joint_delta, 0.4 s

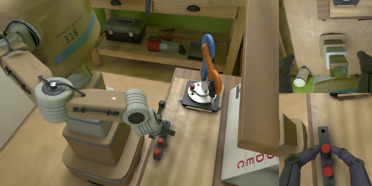R joints 88 35 -100 58 -60 28 129, 516 -255 62, 9 49 -87, 98 -17 0, 16, tips 0 -16 147, 0 16 147. L joints 149 -4 -129 74 -73 67 -114, 392 119 363, 0 0 -100, 0 -100 0, 126, tips 0 75 146, 0 -74 147. Torso joints 525. Base. Camera 633 -709 788, -26 62 -74, 95 29 -9

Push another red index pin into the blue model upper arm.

R526569519626546469553485t500504498i500493498 L499501503502500497502500 T501 B500500500
